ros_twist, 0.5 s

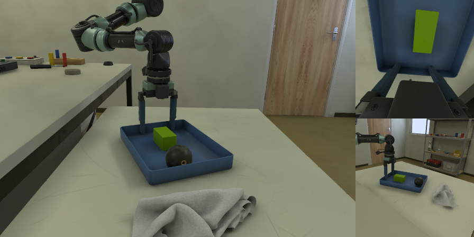R 447 61 743, -3 -2 -100, 39 -92 0, 80. Camera 1189 103 1019, -95 2 -32, 1 100 2

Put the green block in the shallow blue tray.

twist: {linear: {x: -0.169, y: -0.034, z: 0.001}, angular: {x: -0.04, y: 0.10, z: 0.05}}
gripper: {position: 0.080}
